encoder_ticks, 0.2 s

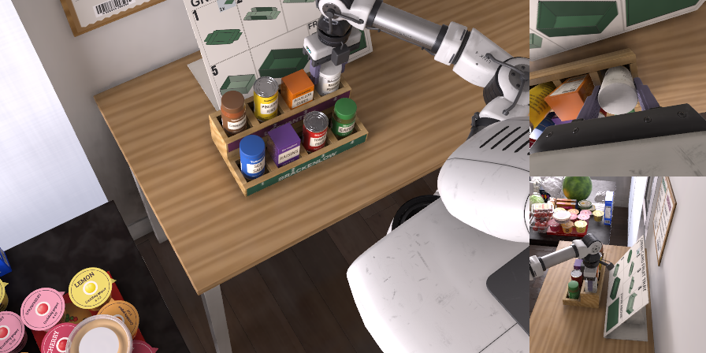R joints 73 101 -83 102 -78 95 37, 704 -174 951, 0 0 -100, -12 -99 0, 55. Torso joints 586. Base. Camera 71 437 2067, 39 -27 -88, -57 -82 0
2876,3192,1108,3212,1160,3126,2474,55,586,0,0,2048

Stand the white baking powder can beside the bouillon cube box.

2877,3192,1108,3213,1159,3125,2475,69,586,0,0,2048
